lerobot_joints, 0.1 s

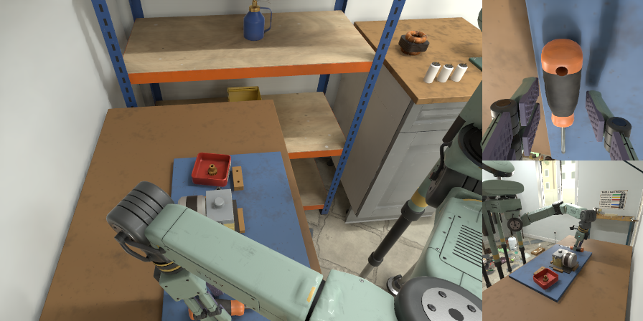R joints -42 106 94 88 71 110 143, 710 39 51, -31 24 -92, -17 -97 -19, 44. Torso joints 619. Camera 710 239 632, -16 -67 -73, -97 23 0
{"j1.pos": -42.5, "j2.pos": 106.5, "j3.pos": 94.0, "j4.pos": 87.8, "j5.pos": 70.5, "j6.pos": 109.7, "j7.pos": 143.1, "grip.pos": 37, "t1.pos": 618.7}

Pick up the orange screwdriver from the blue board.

{"j1.pos": -42.5, "j2.pos": 108.3, "j3.pos": 97.0, "j4.pos": 88.2, "j5.pos": 68.9, "j6.pos": 106.7, "j7.pos": 144.0, "grip.pos": 37, "t1.pos": 617.8}
